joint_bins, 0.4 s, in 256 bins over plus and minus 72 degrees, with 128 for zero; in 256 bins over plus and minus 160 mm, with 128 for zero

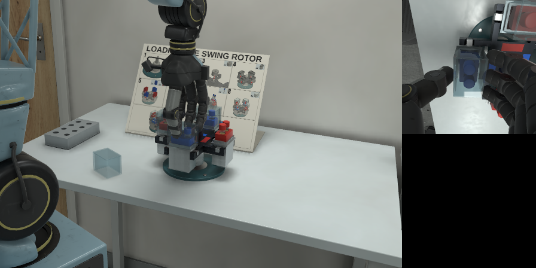R joints 0 2 5 124 0 53 -14, 524 41 149, 3 0 -100, 94 33 3, 41, tips 0 -33 175, 30 32 178, 0 32 178, -30 31 178. Torso joints 322. Base. Camera -213 -663 514, 70 61 -36, 67 -74 3

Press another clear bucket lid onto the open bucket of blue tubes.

128 128 128 128 128 129 128 44 128 128 128 128 128 128 128 128 128 128 128 128 128 128 128 128
